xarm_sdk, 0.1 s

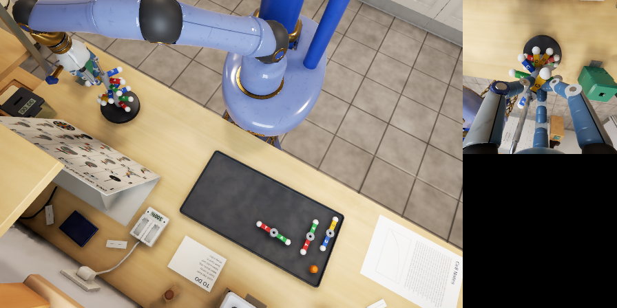R 240 -491 189, -11 17 -98, -65 -76 -5, 7, tips 0 -17 146, 6 7 143, -5 7 144. Base. Camera 677 28 961, -38 -5 -92, -28 96 6
arm.set_servo_cartesian([240.1, -490.8, 188.6, -176.9, 11.1, -40.3])
arm.set_gripper_position(43)
arm.move_thumb(0.0, -17.1, 146.3)
arm.move_index(6.0, 6.8, 143.5)
arm.move_middle(-5.0, 7.0, 143.7)
base.move(0.0, 0.0, 0.0)

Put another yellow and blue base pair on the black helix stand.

arm.set_servo_cartesian([239.6, -492.8, 187.6, -176.9, 11.1, -40.3])
arm.set_gripper_position(0)
arm.move_thumb(0.0, -14.7, 144.8)
arm.move_index(4.0, 5.3, 142.0)
arm.move_middle(-3.0, 5.0, 142.2)
base.move(0.1, 0.1, 0.0)
